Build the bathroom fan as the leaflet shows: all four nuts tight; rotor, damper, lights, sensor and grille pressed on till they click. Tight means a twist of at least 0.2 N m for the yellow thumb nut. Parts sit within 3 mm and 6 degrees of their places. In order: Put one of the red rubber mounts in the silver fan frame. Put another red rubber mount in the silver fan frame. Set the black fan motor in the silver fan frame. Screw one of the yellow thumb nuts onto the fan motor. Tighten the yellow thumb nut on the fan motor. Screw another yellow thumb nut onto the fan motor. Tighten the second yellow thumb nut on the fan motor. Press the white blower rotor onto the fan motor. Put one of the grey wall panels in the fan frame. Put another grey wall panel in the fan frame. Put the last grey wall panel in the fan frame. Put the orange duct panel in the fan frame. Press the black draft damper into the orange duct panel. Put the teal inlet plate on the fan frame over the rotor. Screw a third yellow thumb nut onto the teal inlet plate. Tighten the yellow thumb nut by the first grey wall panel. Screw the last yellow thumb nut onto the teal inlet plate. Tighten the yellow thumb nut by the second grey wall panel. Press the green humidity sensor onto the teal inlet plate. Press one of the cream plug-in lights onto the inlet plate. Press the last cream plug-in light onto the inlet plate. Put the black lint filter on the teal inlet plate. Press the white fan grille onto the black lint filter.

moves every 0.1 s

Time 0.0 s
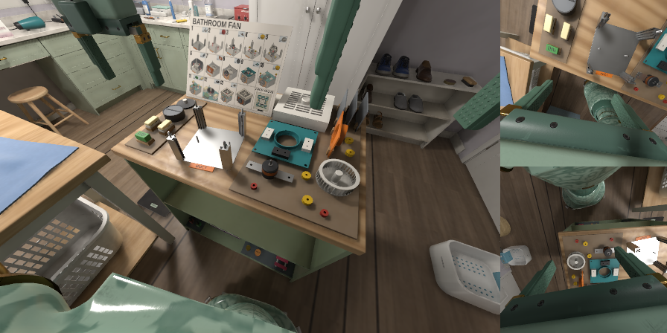C551 R528516281496600500403496525110e593483259 L436534335503600493596495471110e387503292 E514551

R500500499 L500499499
R502500499 L502500498
R505501500500501500500 L505501497500500500495
R511502500500502500500 L511503495
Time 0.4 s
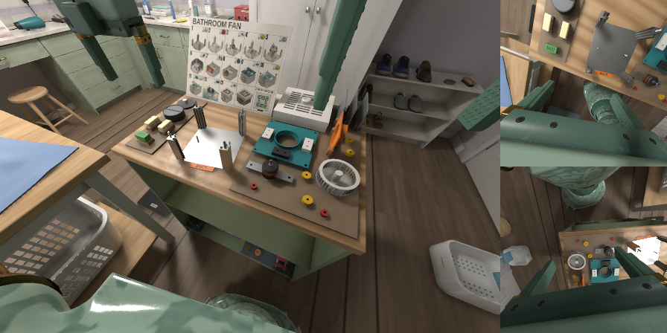C551 R529516281496600500403496526110e594483259 L437535335503600493596495471105e387503293 E514551

R518504500500504500500 L518505491500500500494
R526505499500505500500 L525508488
R534507499500507500500 L531509486500500500493
R540509499500508500500 L536510484
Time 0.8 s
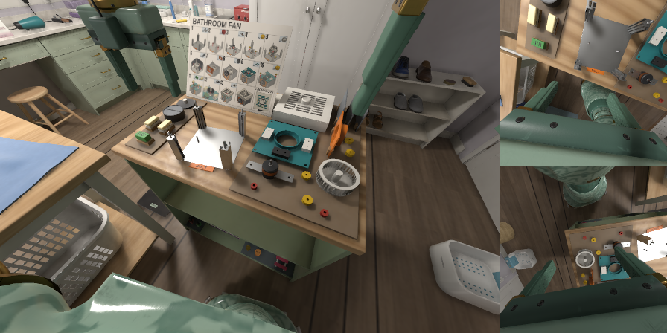C551 R541519281495600500406496534110e602487254 L448538330502600493596496471092e390502295 E514551

R543511499500508500500 L538511482500500500493
R543511499500508499500 L539513481
R543511499500509499500 L539514480500500499493
R543510499500509499500 L539514480
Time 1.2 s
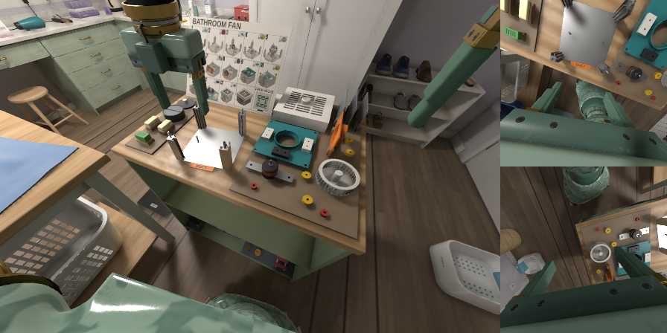C551 R557524281496600501410496544110e615493244 L463543323502600493596496471078e398500300 E514551

R544509500500509500500 L540512481500500499494
R545509500500509500500 L542512481
R545510500500509499500 L543512480500501500492
R544511500500508499500 L541515481
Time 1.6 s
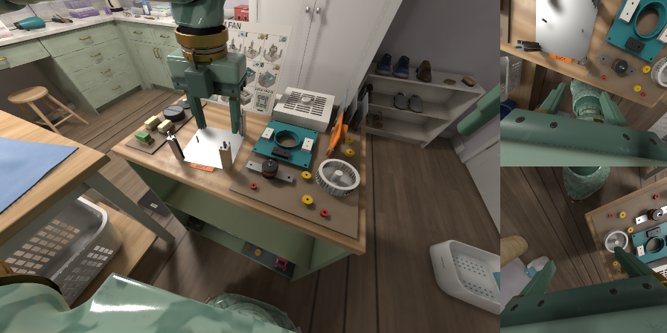C551 R578529281495600501418495557110e623499233 L482549314502600493596496471064e410497305 E514551

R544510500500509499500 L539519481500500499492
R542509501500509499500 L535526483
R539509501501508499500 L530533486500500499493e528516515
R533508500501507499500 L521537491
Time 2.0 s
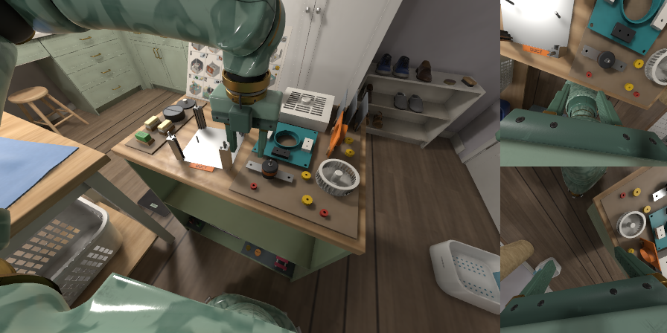C551 R595533282495600502425495566110e627505224 L496562307502600493596496471049e424499311 E514551

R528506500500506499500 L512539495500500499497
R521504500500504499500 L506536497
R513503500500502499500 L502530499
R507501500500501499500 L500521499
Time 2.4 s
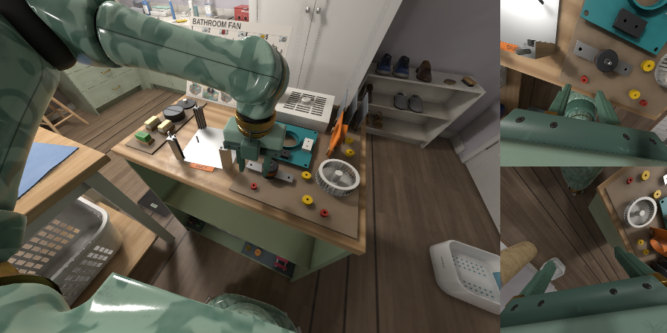C551 R603535282496600502428496570110e629507220 L499576307502600493596496471046e429508315 E514551

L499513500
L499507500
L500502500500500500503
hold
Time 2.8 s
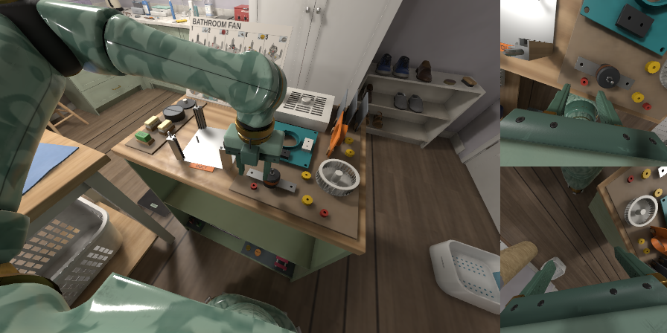C551 R604535282497600502429496570110e629507220 L499578307503600493596495471049e429510316 E514551

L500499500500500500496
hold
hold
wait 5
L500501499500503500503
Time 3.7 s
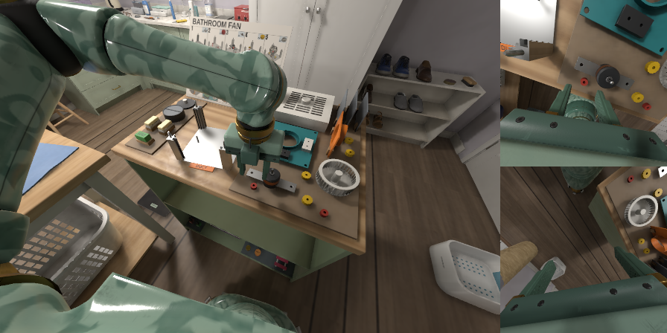C551 R604535282497600502429496570110e629507220 L499578307503600493596495471045e429510316 E514551

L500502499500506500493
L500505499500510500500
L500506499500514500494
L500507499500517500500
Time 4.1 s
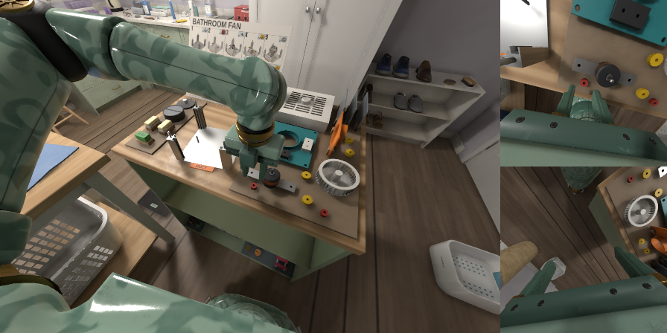C551 R604535282497600502429496570110e629507220 L498580307502600492592496461032e429513317 E514551

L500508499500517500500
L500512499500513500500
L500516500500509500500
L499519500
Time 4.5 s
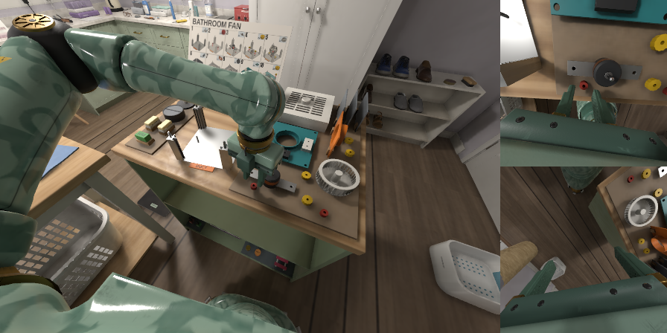C551 R604535282497600502429496570110e629507220 L498584307500600492581495442032e429518318 E514551

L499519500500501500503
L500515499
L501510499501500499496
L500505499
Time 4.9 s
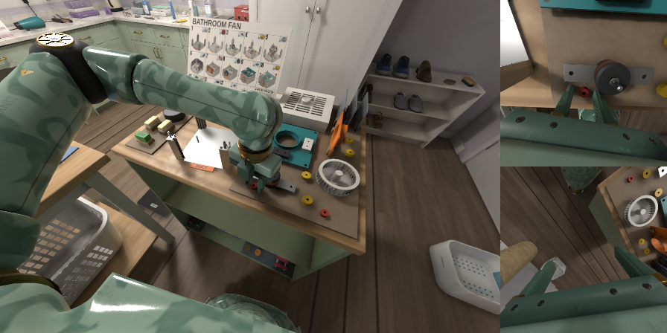C551 R604535282497600502429496570110e629507220 L498592307500600492580495440033e430523319 E514551

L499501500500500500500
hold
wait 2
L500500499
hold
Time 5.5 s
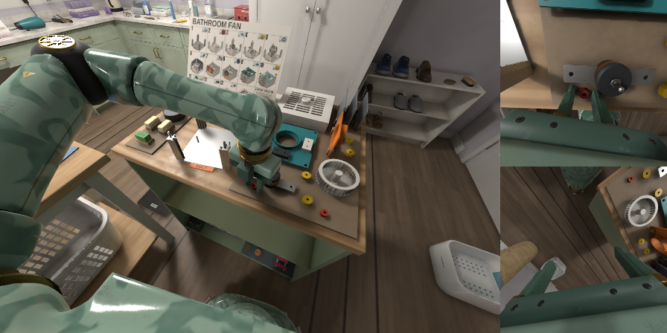C551 R604535282497600502429496570110e629507220 L497592307500600492580495440030e430523319 E514551

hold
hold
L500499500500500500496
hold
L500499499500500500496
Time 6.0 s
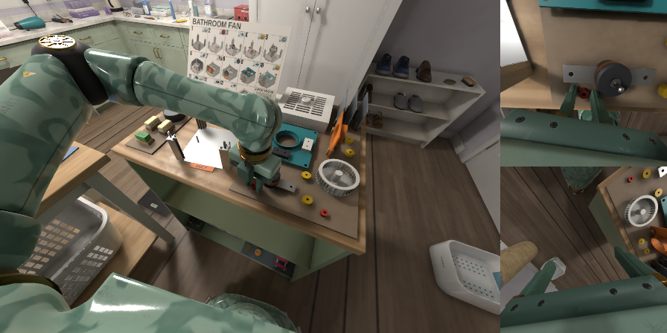C551 R604535282497600502429496570110e629507220 L498592307500600492580495440026e430523319 E514551

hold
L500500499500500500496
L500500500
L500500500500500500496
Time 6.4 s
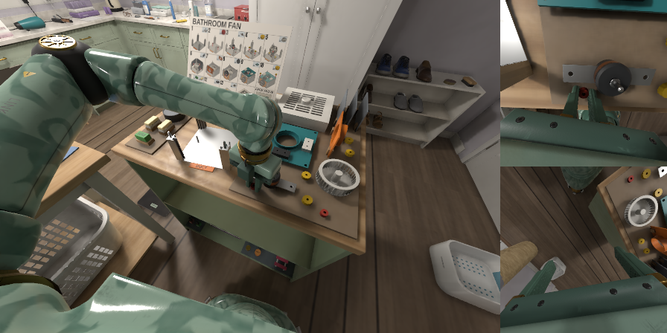C551 R604535282497600502429496570110e629507220 L498593307500600492580495440018e430523319 E514551

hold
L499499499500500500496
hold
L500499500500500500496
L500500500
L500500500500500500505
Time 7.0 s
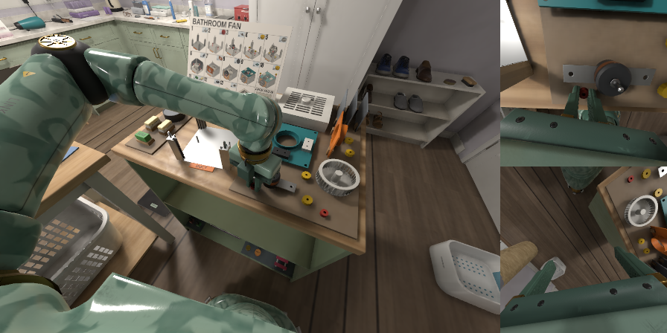C551 R604535282497600502429496570110e629507220 L498593307500600492580495440016e430523319 E514551

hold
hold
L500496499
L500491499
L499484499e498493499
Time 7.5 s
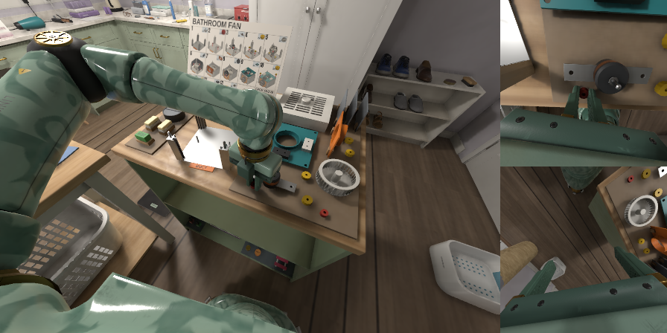C551 R604535282497600502429496570110e629507220 L498590307500600492580495440016e430522318 E514551

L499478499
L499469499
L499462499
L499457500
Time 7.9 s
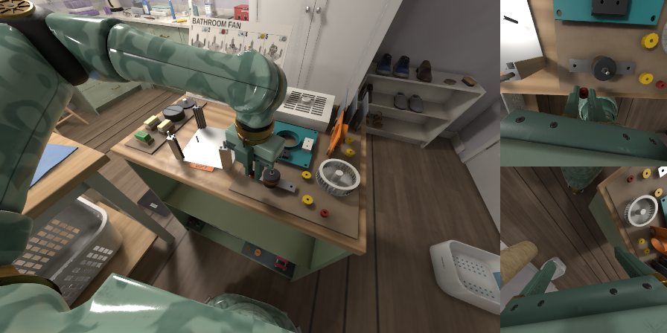C551 R604535282497600502429496570110e629507220 L497576307500600492580495440016e428514317 E514551

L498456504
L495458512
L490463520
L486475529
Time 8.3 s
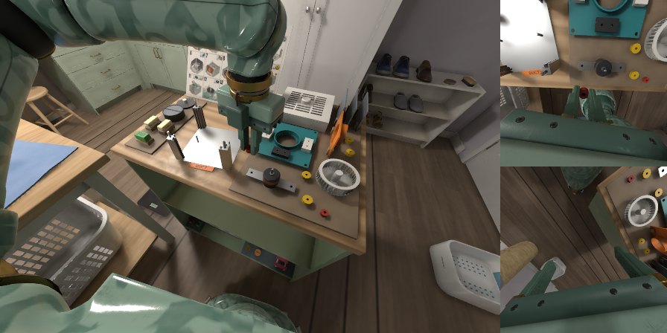C551 R604535282497600502429496570110e629507220 L494559313500600492580495440016e425504313 E514551

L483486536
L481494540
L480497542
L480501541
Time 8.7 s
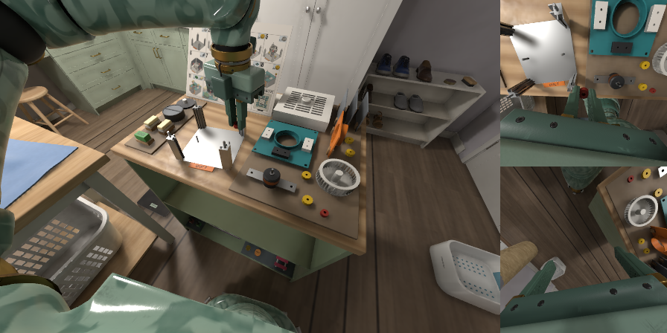C551 R604535282497600502429496570110e629507220 L487557328500600491580495440016e420506313 E514551

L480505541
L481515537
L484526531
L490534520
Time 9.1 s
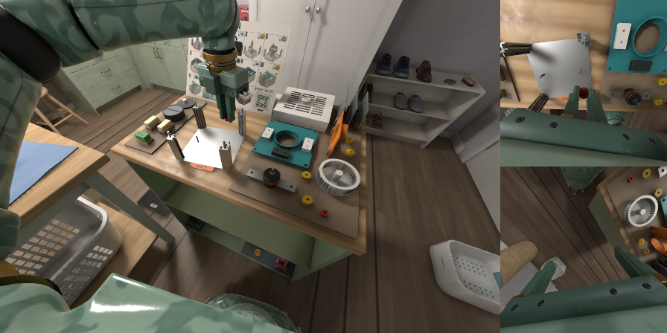C551 R604535282497600502429496570110e629507220 L479564344500600491580495440016e418512314 E514551

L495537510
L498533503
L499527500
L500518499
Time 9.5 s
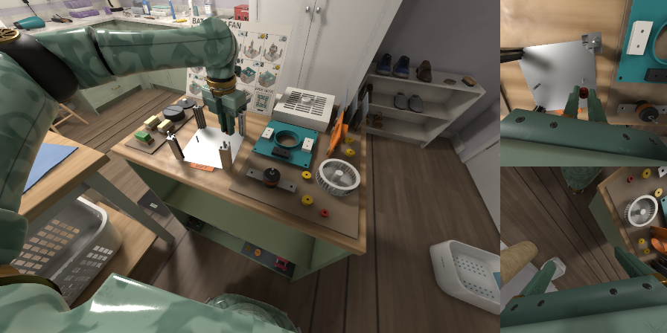C551 R604535282497600502429496570110e629507220 L478576346500600492580495440016e417521316 E514551

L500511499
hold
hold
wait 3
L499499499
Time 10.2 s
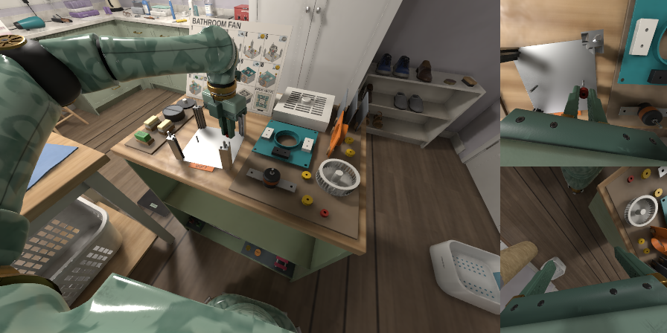C551 R604535282497600502429496570110e629507220 L478579346500600492580495440016e417522316 E514551

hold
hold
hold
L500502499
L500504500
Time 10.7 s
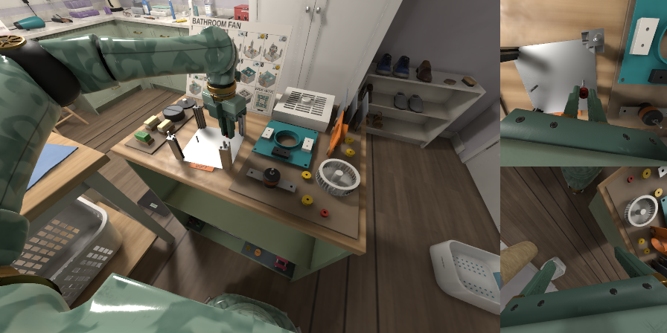C551 R604535282497600502429496570110e629507220 L478580346500600492580495440016e417522316 E514551

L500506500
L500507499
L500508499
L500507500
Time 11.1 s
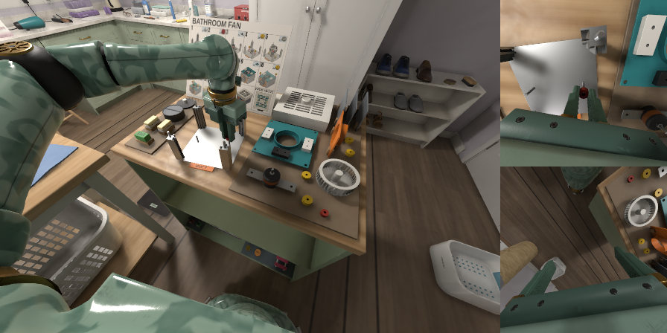C551 R604535282497600502429496570110e629507220 L478583346500600492580495440016e417524316 E514551

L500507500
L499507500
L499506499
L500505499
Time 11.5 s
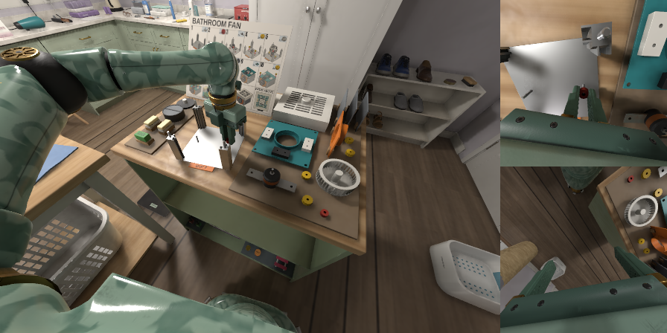C551 R604535282497600502429496570110e629507220 L478586346500600492580495440016e417526316 E514551

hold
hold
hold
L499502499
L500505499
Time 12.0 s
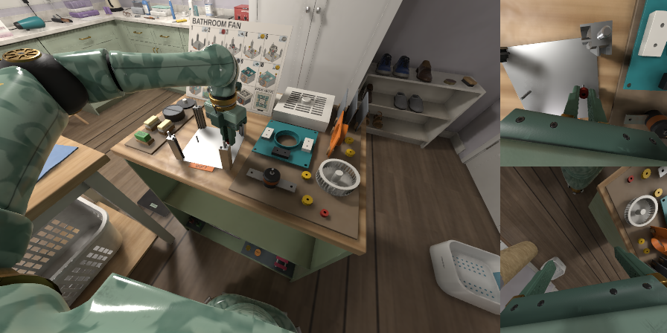C551 R604535282497600502429496570110e629507220 L478587346500600492580495440016e417527316 E514551

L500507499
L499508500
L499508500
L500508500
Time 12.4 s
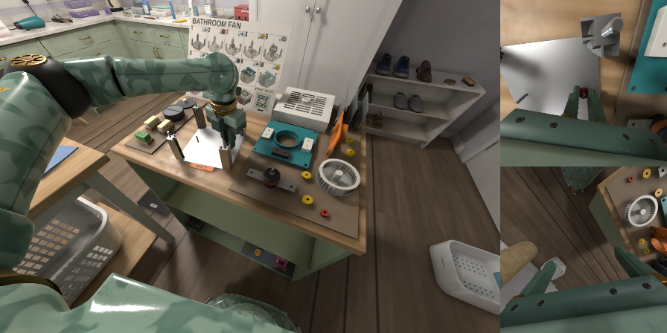C551 R604535282497600502429496570110e629507220 L478590346500600492580495440016e417528316 E514551

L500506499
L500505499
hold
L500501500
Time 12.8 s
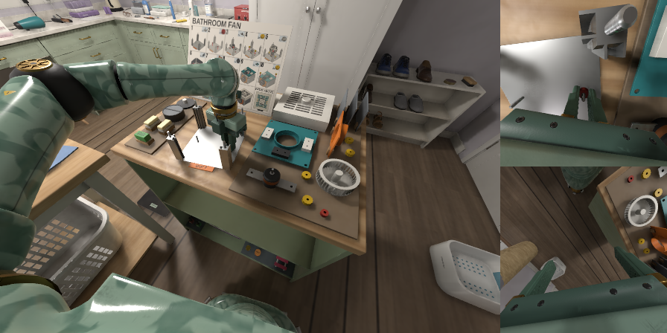C551 R604535282497600502429496570110e629507220 L478593346500600492580495440016e417530317 E514551

hold
hold
L499499499500500500514
hold
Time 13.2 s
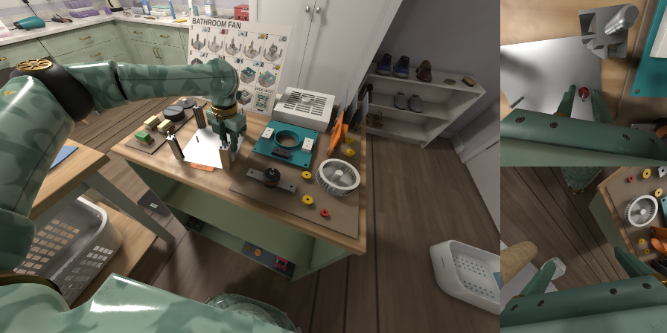C551 R604535282497600502429496570110e629507220 L478593346500600492580495440030e417530317 E514551

hold
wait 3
L500496500
L500492500
L500486499
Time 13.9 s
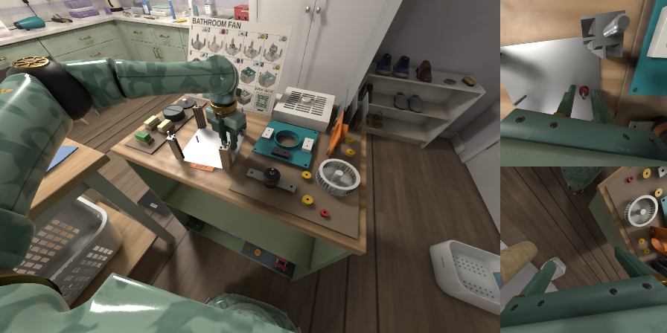C551 R604535282497600502429496570110e629507220 L478591346500600492580495440030e417529316 E514551

L500479499
L501470500
L501463500
L500457499
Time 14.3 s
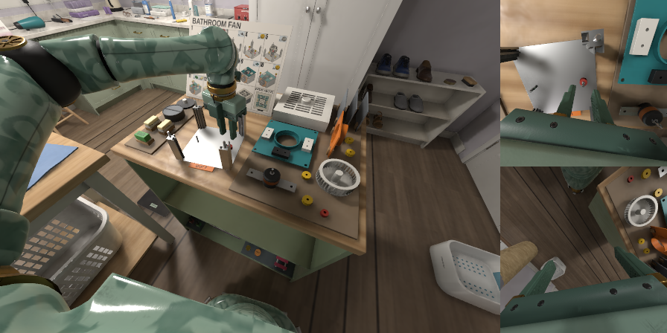C551 R604535282497600502429496570110e629507220 L478577346500600492580495440030e417522316 E514551

L500455498
L503455497
L507458495
L517470485500498500500
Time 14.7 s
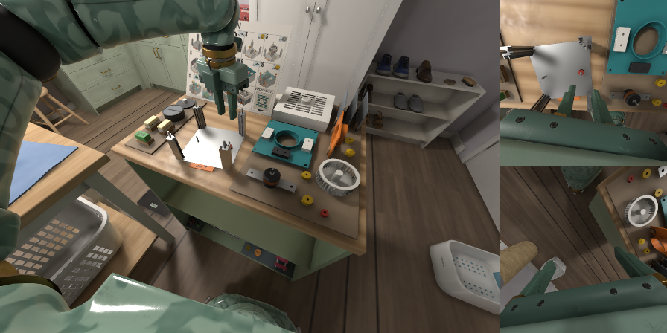C551 R604535282497600502429496570110e629507220 L480559344500600492580495440030e418512314 E514551

L526484476500495500500
L531496469500494500500
L532500468500494500500
L531502468500495500500
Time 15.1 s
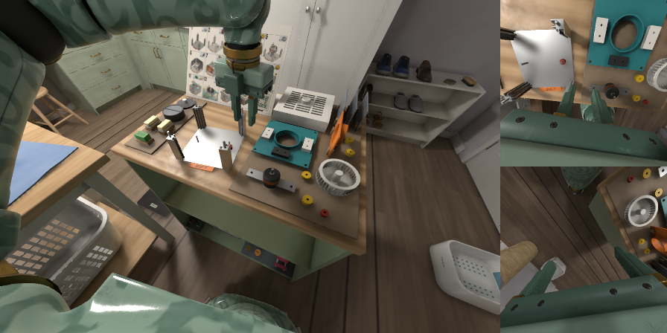C551 R604535282497600502429496570110e629507220 L492558333500600493584496447030e426506314 E514551

L530502469500495500500e521495501
L531504469500495500500
L532504469500495499500
L534503469500495499500
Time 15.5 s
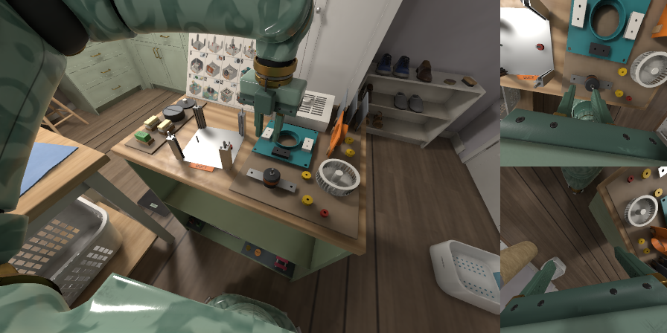C551 R604535282497600502429496570110e629507220 L507559318501600493589496454030e436503314 E514551

L534502469499495500504
L533502469499495500500
L532502469500494499500
L532502468500494499497
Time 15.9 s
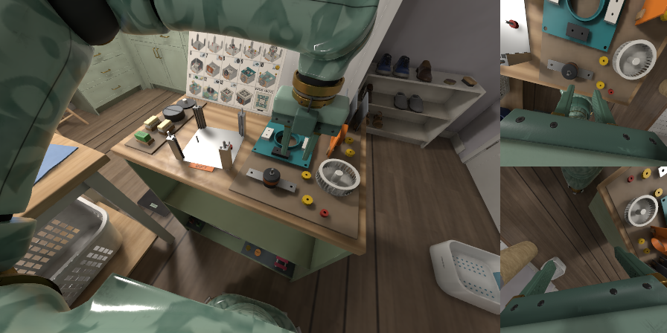C551 R604535282497600502429496570110e629507220 L520560307501600493592496460034e450500311 E514551

L532502468500495499500
L532504469500495499500
L532508469500495500500
L528517472500495500500
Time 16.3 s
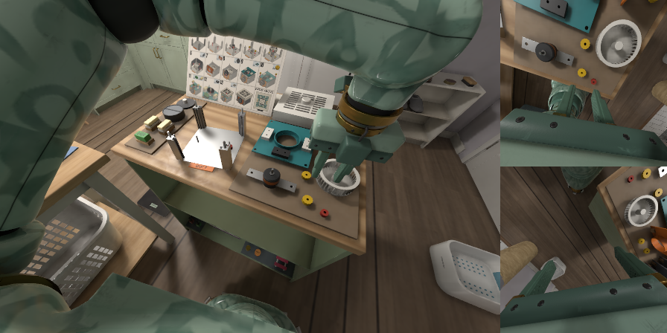C551 R604535282497600502429496570110e629507220 L534562294502600493595496468031e465498306 E514551

L522527477500496499500
L514534486500498499504
L508536493
L503532498499500499497
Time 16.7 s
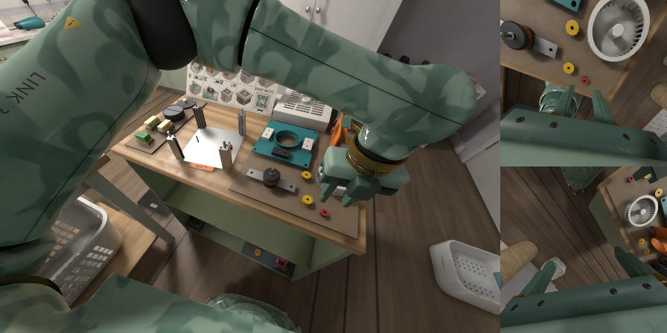C551 R604535282497600502429496570110e629507220 L542577287502600493596496471035e474504305 E514551

L500525499
L499517500
L500510499
hold
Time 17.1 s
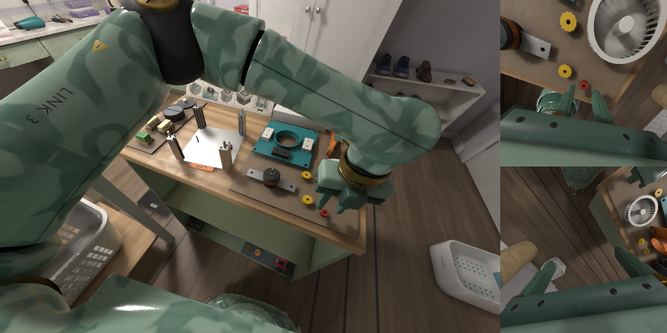C551 R604535282497600502429496570110e629507220 L542584287503600492596495471032e475509306 E514551

L500501500
hold
hold
L499502500
L500504500
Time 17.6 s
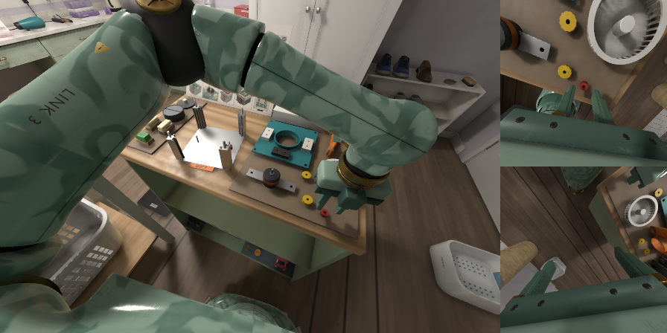C551 R604535282497600502429496570110e629507220 L542585287503600492596495471032e475509307 E514551

L500508500
L500510500
L500512500
L500513500
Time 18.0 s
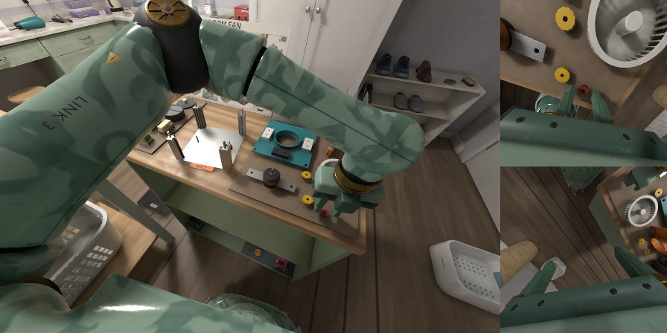C551 R604535282497600502429496570110e629507220 L542589287503600492596495471032e476512307 E514551

L500511500
L500507500
L500503500
hold
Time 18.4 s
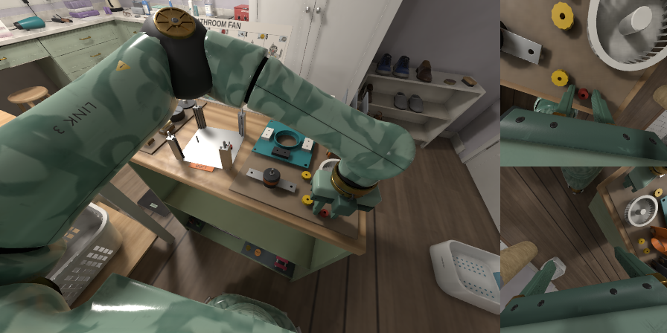C551 R604535282497600502429496570110e629507220 L542592287503600492596495471032e476514307 E514551

hold
hold
L499499500500500500496
hold
L500500500501500500496
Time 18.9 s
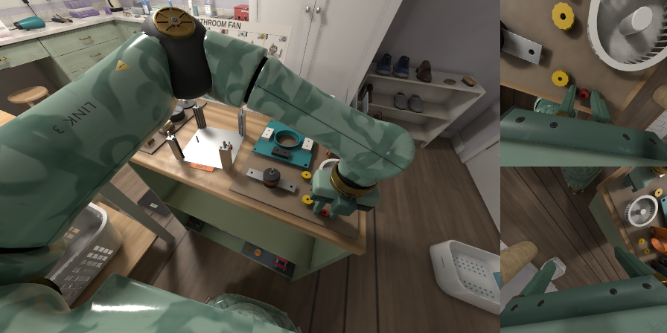C551 R604535282497600502429496570110e629507220 L542592287503600492596495471028e476514307 E514551

hold
L500499499500500500496
hold
L499500500500500500496
